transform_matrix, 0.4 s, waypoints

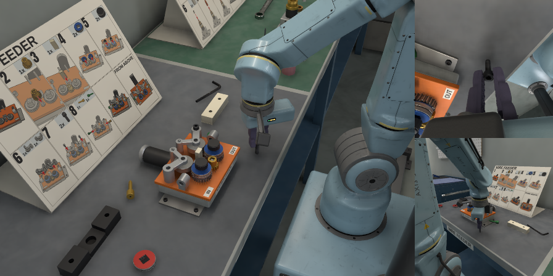R 288 67 40, 0 0 -100, -77 -64 0, 12. Camera 63 773 698, 33 -68 -66, -91 -41 -3
matrix: 0.637 -0.771 -0.001 0.288 -0.771 -0.637 0.000 0.067 0.000 0.001 -1.000 0.040; gripper: 0.012

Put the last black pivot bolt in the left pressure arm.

matrix: 0.685 -0.729 -0.002 0.292 -0.729 -0.685 0.000 0.071 -0.001 0.001 -1.000 0.059; gripper: 0.000
